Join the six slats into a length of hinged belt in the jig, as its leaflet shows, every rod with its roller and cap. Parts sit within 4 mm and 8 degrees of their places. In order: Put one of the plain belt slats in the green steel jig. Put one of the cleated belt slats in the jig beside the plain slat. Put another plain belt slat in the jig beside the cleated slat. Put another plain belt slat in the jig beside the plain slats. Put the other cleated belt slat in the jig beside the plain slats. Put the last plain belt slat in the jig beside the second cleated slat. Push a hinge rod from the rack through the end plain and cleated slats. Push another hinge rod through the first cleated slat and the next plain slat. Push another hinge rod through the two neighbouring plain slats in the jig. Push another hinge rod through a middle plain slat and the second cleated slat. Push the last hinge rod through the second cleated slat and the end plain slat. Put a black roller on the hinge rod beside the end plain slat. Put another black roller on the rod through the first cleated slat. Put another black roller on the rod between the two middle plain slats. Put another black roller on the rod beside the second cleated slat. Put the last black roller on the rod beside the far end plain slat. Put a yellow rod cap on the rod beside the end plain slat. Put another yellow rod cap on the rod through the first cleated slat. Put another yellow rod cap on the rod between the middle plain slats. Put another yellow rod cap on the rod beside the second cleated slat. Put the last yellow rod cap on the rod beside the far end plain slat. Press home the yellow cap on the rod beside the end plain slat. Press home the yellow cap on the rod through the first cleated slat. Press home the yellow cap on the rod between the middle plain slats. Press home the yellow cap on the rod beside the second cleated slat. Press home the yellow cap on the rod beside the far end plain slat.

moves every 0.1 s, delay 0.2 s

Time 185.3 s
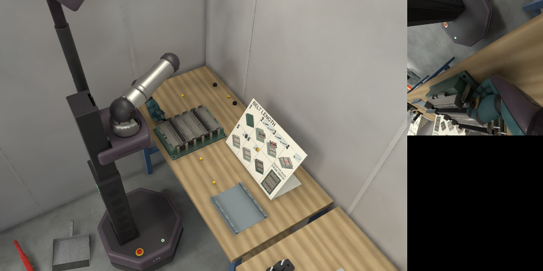C549 R445859593573502432499600502012t515527625i515565625m507544567r490541560l478540554e461765598

hold
R500499498
R500498498
R502498496
R503498494e506501496
R503499493e505503497
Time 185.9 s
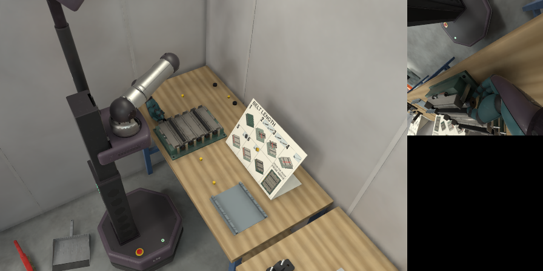C549 R445859593573502432499600502012t515527624i515565625m507544567r490541560l478540554e460765599

R502499494e505503497
Re500500500
hold
hold
hold
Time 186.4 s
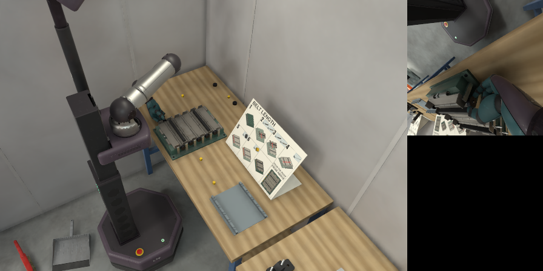C549 R446858592573502432499600502012t515528624i515566625m507544567r490541560l478540554e462765597

R500500499500502500500t500503500i500498500
Rt500499500i500499500
R500500499500502500500t500498500i500502500
Rt500496500i500504500
Rt500493500i500508500m500500502r500500502l500500501
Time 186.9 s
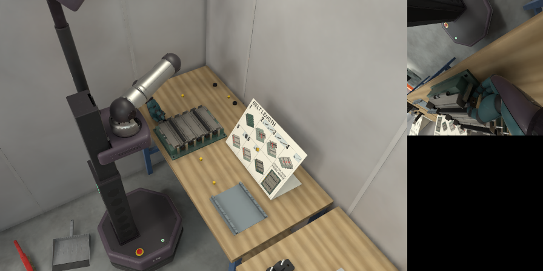C549 R446858592572502431499600502013t515527625i515567626m507544567r490541560l478540554e462765597

Ri500506500m500499503l500500503
Rt500496500m500500505
Rm500500504r500500502l500500503
R498499502m500500503
R494499508r500500502l500500502
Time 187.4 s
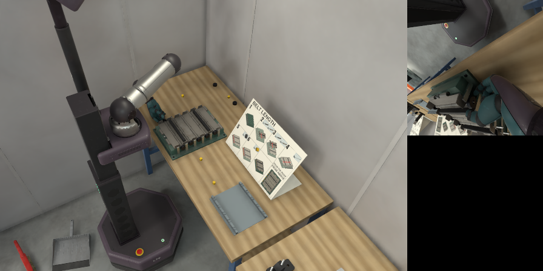C549 R446858592572502431499600502023t515520625i515574625m507543571r490541562l478540557e462765597

R491498519501501500500m500500501r500500502
R490498530503502500500e488504508
R501497541509505500500l501499501e495499503
R518497548517508500500r500499501e506492495
R537496552524511499500e518485486
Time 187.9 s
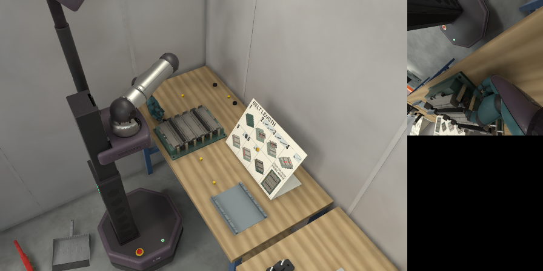C549 R443858599571503430499600504024t515519625i515574625m507543574r490541565l478540559e460766599

R548495554529514499500
R554495554531515499500
R556495555532515500500e524485478
R557495554532515500500e523490479
R557495554532515500500e522494479
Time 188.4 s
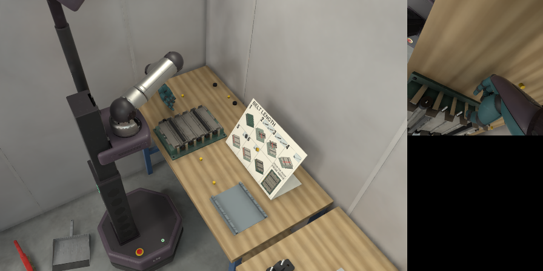C549 R459858621558529424504592538024t515519625i515574625m507543574r490540566l479539560e465761594

R557495553533516499500e519497482
R557496553533516499500e517501484
R557496553533515499500e516506486
R556496552532515499500e514511488
R556497552532515499500
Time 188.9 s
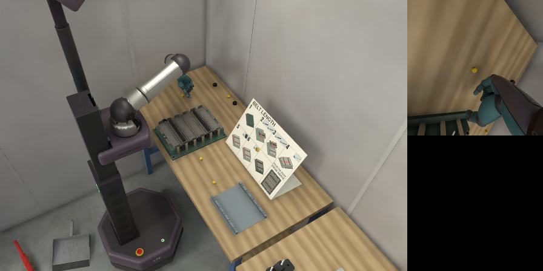C549 R482858644541562433518566573024t515519625i515574625m507543574r490540566l479539560e474758586

R555497551533515499500
R554498550532515499500
R551497547531514499500e504522500
R546499542528513500500
R539499536524511500500
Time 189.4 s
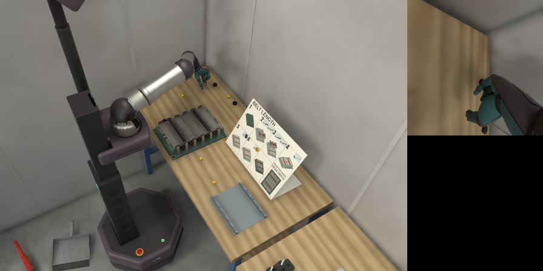C549 R505857667530586459537529588024t515519625i515574625m507543574r490540566l479539560e478763583

R530499528519508499500
R521499520514506499500
R513499512509504499500
R507500505505502500500
hold
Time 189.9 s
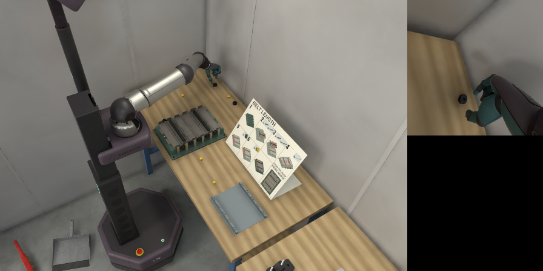C549 R519857681527595482549503587024t515519625i515574625m507543574r490540566l479539560e478771584

hold
R499499499
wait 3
R499505499
R499511498
R499521498
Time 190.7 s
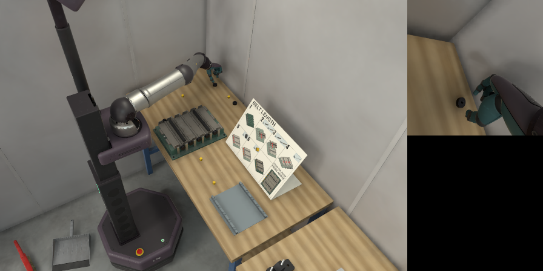C549 R520858682527595484550500587024t515519625i515574625m507543574r490540566l479539560e477773585

R499525499t500507500i500494500
R499525499t500503500i500498500
R499519499t500506499i500495499m500500498r500500498l500500498
R500511498t500505500i500495500m500500501r499500500l500501500
Rr500500501l500500501
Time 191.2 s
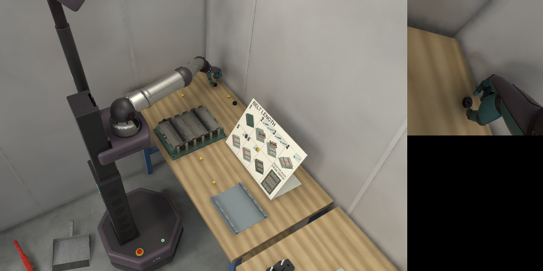C549 R520866682526595484550501587018t515523625i515571626m507543574r490540566l479539560e475778587

Rl500500501
Rt500501500i500499500
Rt500505499i500495499m500500498r500500498l500500498
Rm500500497r500500497
R500496498t501506499i501494499m500500497l501500497e502503497
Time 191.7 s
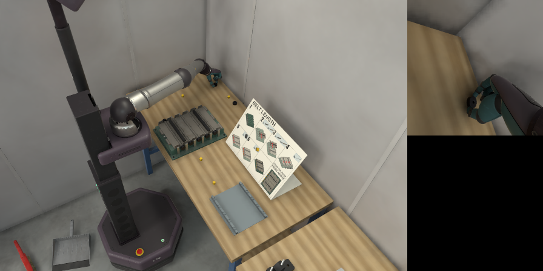C549 R520868682527595484550500587013t515527625i515568626m507543575r490540566l479539560e475780587

R500488498i501494499m500500497r500500497e503496498
R495482493497498500500e506486494
R486478483491495500500t500505499i500495499m500500497r500501498l500501498
R473482470482491500500
R462487459474487500500r499501499e506473493
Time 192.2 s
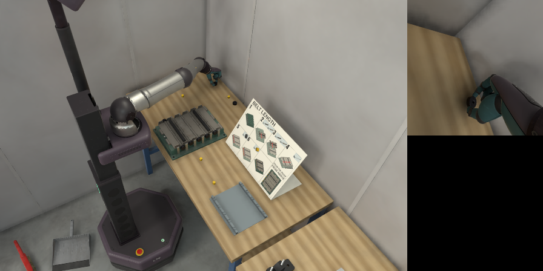C549 R520865682527595483549502587012t515527625i515566626m507543570r490540562l479539556e476778586

R454493451469485500500e502474495
R451497447466483500500e498478499
R449498445465483500500e494480503
R449498445465483500500e492485506
R449499444465483500500t500506499r500500499e490490509
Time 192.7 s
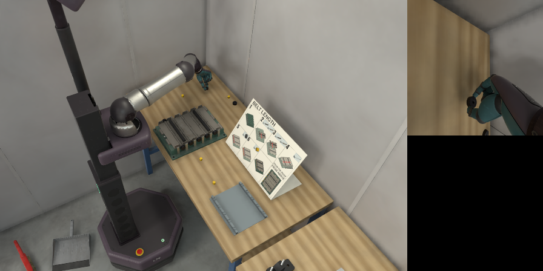C549 R504861663533583455532535588012t515527625i515566626m507543568r490541561l479540555e478766583

R449499444465483500500m500501499e488493511
R449500444465483500500i501494499l500500499e485496514
R448499444465483500500r500501499e483498516
R449499443465483500500e482501517
R449500442465483500500e481505518
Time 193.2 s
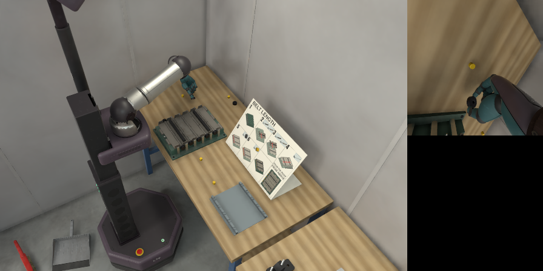C549 R483860640548554431513574566012t515528625i515567626m507544567r490541560l478540554e475761586

R450500443466484500500e480509519
R452500445467484500500e478512520
R456500450470486500500e480515518
R462500456474488500500
R469500464479491500500
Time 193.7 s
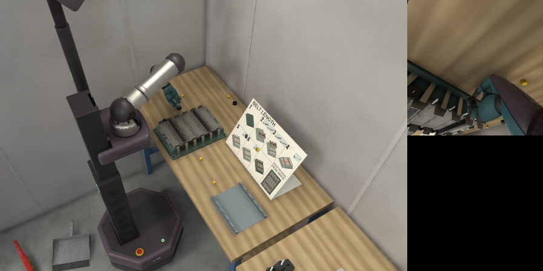C549 R464859617566519427502597526012t514528625i515566626m507544567r490542560l478540554e467762593

R478500474485493500500
R485500483490495500500
hold
hold
R499499498
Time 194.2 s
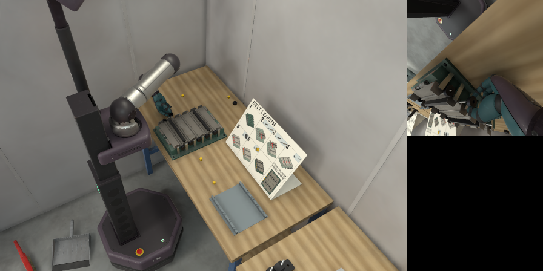C549 R453858605574501433500600501012t514528625i515566626m507544567r490542560l478540554e461766598

hold
Rt502505499i501495499r500500501l501500501
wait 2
R501499497501501500500
R502499494501502501500
R503499492502502501500
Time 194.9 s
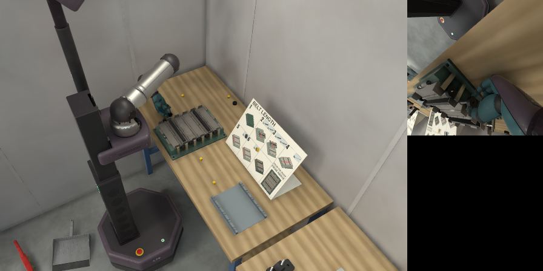C549 R453858605574500433500600500012t516528625i515567626m507544567r490542561l479540555e460767599

R503499491
R502499492502501501500
R502499494
R502499495
R501499496500500500500
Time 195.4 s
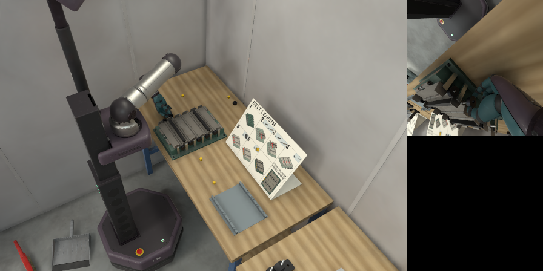C549 R454858602573502432499600502012t516528625i515567626m507544567r490542561l479540555e462765597

R502499495
R503499493e506501496
R505499491
R505499489t499505499m499500501
R505499490
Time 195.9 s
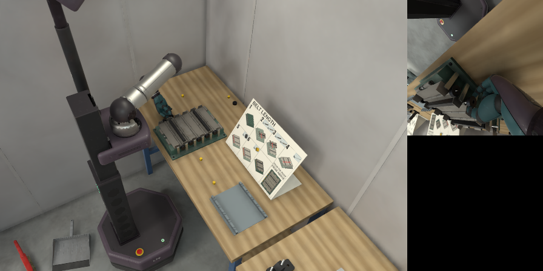C549 R455858601573503431499600502012t516528625i515567626m507544567r490542561l479540555e464765596

R504499492
R502499495
hold
Rt501505499
hold
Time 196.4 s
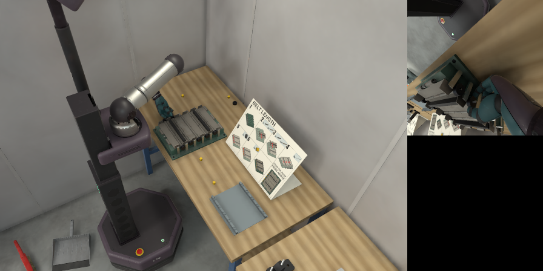C549 R457858598573503432498600502012t514528625i516567626m506544568r490542561l479540555e466764594

hold
R500500499500501500500t501502499i500497499
R500500499500502500500t499500500i500499500
Rt500498500i500502500
Rt500496500i500504500
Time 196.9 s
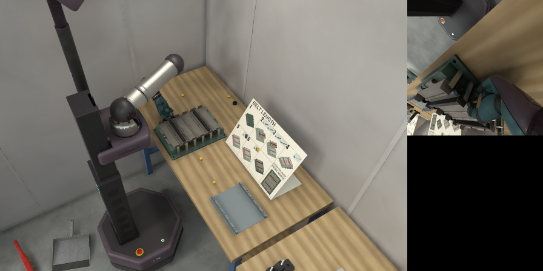C549 R457858598573503431498600502012t515528625i516567626m506544568r490542561l479540555e466764594

Rt500491500i500509500m500500501r500500501l500500501
Rt501493500i500506500m500499503r500500502l500499502
Rm500499504l500499503
Rt501499500m500500504r500500502
R498499502i499499500m500500503r500500502
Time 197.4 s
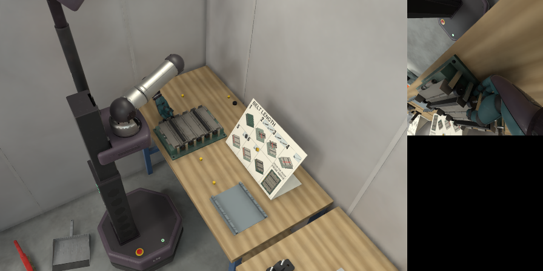C549 R457858598572503430498600502024t514520625i516574626m506544569r490542562l479540556e466764594

R494499508r500500502l500500502
R490495517501500500500t500501500
R486490524503501500500r500499501
R491476524507503499500r500499501e495485501
R500458517513505498500l501500500e506465488
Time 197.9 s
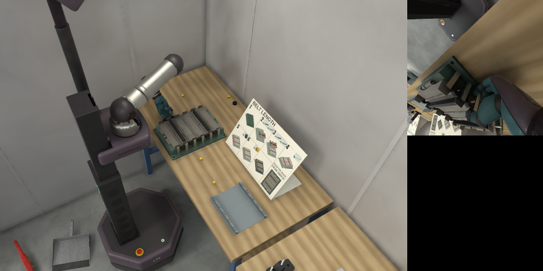C549 R455858600572503430498600502024t515519625i515574626m506543574r490541565l478539559e465764595

R516447507519507496500e519449472
R531448498523508496500r500500501
R547460493524509495500
R560475490524509496500e530456446
R570487489524509496500e530466443
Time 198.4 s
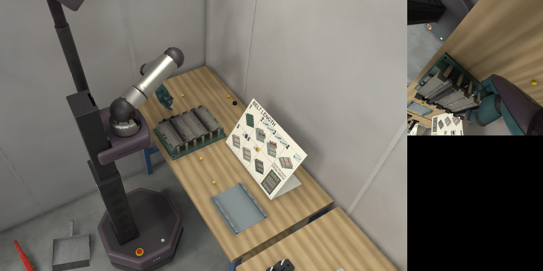C549 R457843607567514427503598522023t515520625i515574626m506543574r490540566l479539560e468750589

R575493487525509496500e529473441
R578495487525509495500e526477440
R578496486525509495500e522481442
R578497486525509496500e519486443
R577497486525509496500e516489444
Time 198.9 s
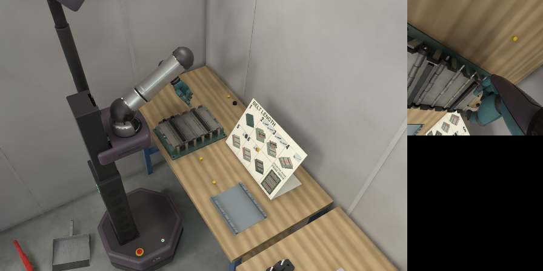C549 R485837602559537428513584553023t515520625i515574626m506543574r490540566l479539560e480735566

R578497486525509496500e514494446
R578497486525509495500e513498449
R578497485525509495500e512503451
R578497485526509495500e512507454
R575500485526509495500e512514457
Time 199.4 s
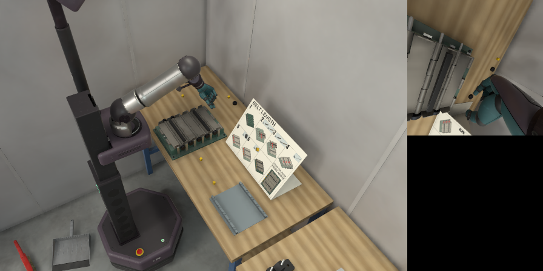C549 R517837597552557437527559576023t515520625i515574626m506543574r490540566l479539560e486731543

R571505486525509495500e514521461
R561516488524508496500e516531466
R548529490523508496500e518540470
R533540493521507496500e519550472
R521544495519506496500
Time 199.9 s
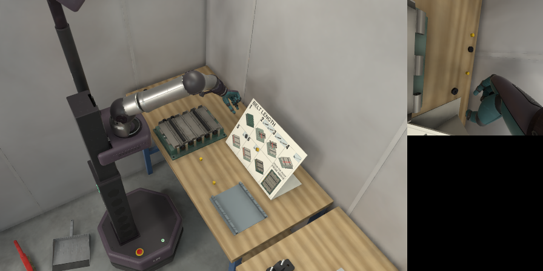C549 R548839592549574454541527587023t515520625i515574626m506543574r490540566l479539560e491736525

R512540497515505497500
R507531498511504498500
R503520499507502498500
R501510499504501499500
hold
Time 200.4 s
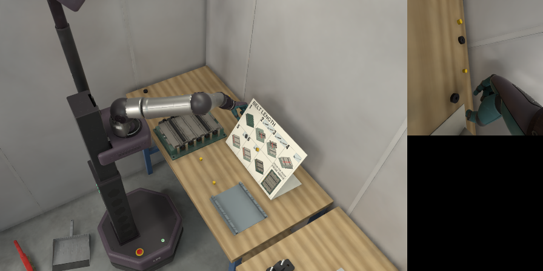C549 R558855590549581469549503587023t515520625i515574626m506543574r490540566l479539560e498756515

hold
R499500500
hold
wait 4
R499499500
hold
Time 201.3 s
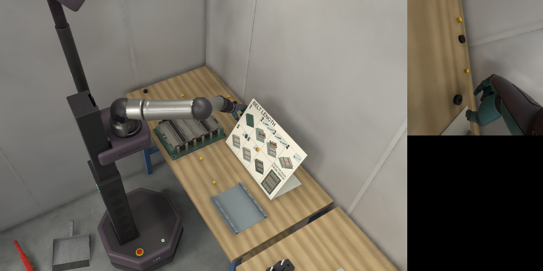C549 R559858591549582471550500587023t515520625i515574626m506543574r490540566l479539560e498760513

hold
R499502500
R499507500
R499514499
R499519499
R499522499
R499522499t500506500i500492500
R499518499
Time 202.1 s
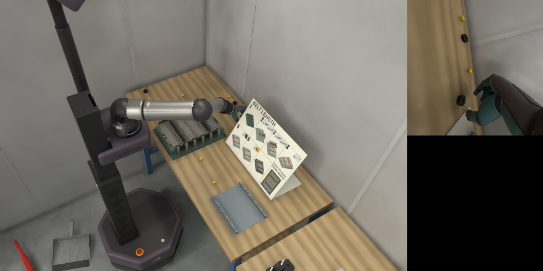C549 R559861591549582471550500586023t515520625i515574626m506543574r490540566l479539560e499763514

R499513499i500492499
Rt499505499i500494499
Rt499505500
Rt500504499i501494499r500500499l500500499
Rt501504499i501494499m500500497r500500497l500500498
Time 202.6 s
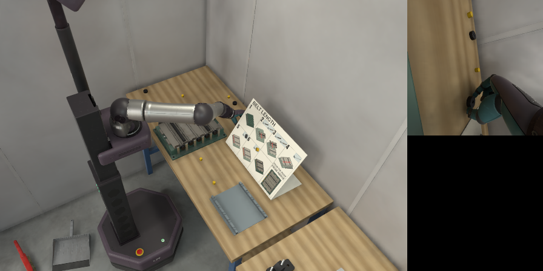C549 R559869590549582471550500586014t515526625i515566626m506543574r490540566l479539560e499769514

Rt501505498i501492498l500500497
Rm500500497r500500497
R499495500t501506499i501494499m500500497r500500497l500500498
R499488500m500500497l500501498
R498474500497499500500
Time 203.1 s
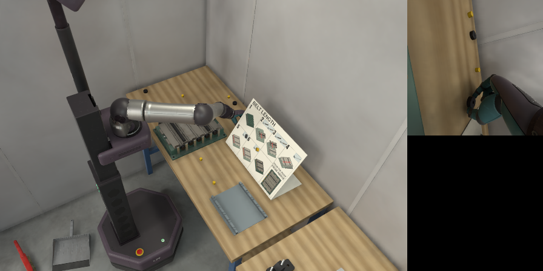C549 R559869590549582471550500587012t515526624i515564625m506543571r490540563l479539557e499769514

R496458501492496500500r500501498
R490444503486493500500
R484435505479489500500e482425531
R474439507475488500500
R463449509473487500500
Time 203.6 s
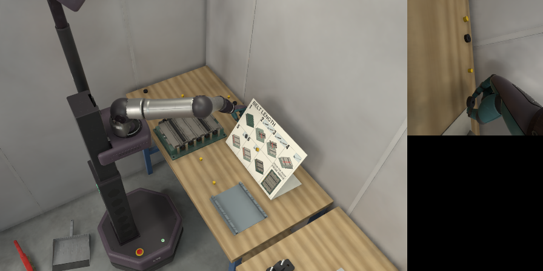C549 R558857591551580467547506588012t515526624i516565626m506543568r490541560l478540555e498756517

R449465512472486500500
R436481514472486500500
R427493515472486500500e484481545
R422499516472487500500e485490548
R420501516472487500500e485496551
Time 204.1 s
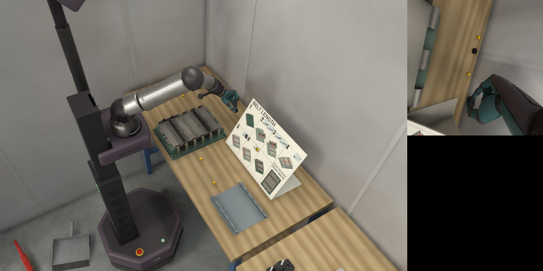C549 R543837594559564451530539587012t515527624i516565626m506543568r490541560l478540555e489732532

R420502516472487500500e484501555
R419503515471486500500e482505557
R420503514471486500500e480510559
R419503514472486500500e477514560
R420502514472487500500e474518561
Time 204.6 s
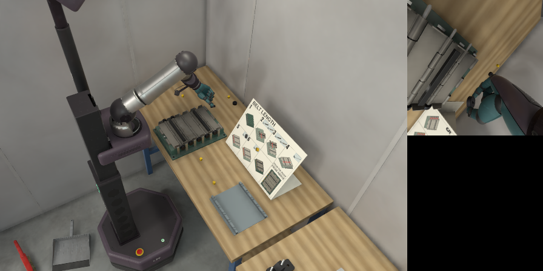C549 R511837601570542442515570569012t516527624i516565626m506543568r490541560l478540555e482729553

R422504514472487500500e471523561
R426509512472487500500e468530561
R437520510473487500500e469538557
R451532507475487500500e471547552
R466542504477489500500e474551545
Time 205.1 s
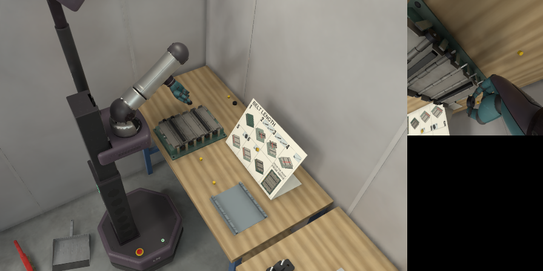C549 R479838608581519445504593538012t516527624i516565626m506543568r490541560l478540555e471737578

R478545501480490500500e478552536
R486540499484492500500e483544526
R492531499489494500500e488535517
R495520499493497500500
R497510499497498500500
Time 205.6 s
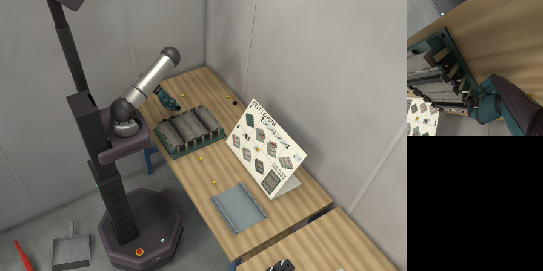C549 R464853611589503455500600506012t515527624i516565626m506543568r490541560l478540555e461756596

hold
R499500499
hold
hold
hold
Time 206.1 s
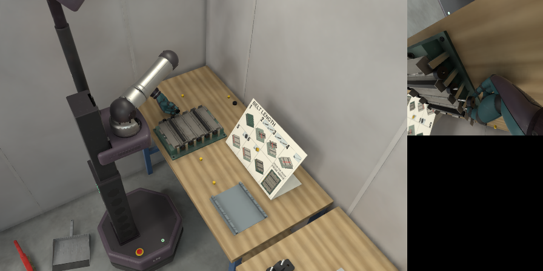C549 R463858611591500458500600500012t515527624i516565626m506543568r490541560l478540555e459762599

hold
hold
hold
R500499498
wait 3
R501500496
R502500494501499500500
R503500492502498501500
R504500491
R504499492
R503499493
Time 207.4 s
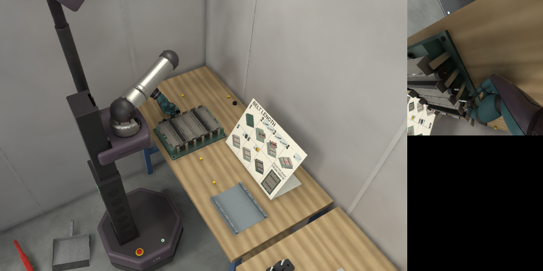C549 R464858610591501459500600501012t515527624i516565626m506543568r490541560l478540555e460761598

hold
R501499496
R502499495
R503499493
R504499491
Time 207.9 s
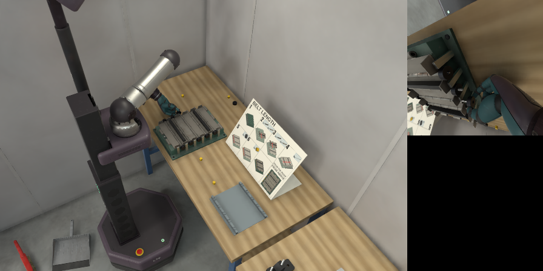C549 R465858608591502459499600501012t515527624i516565626m506543568r490541560l478540555e461760597

R505499490
R505499490
R504499492
hold
R501499497
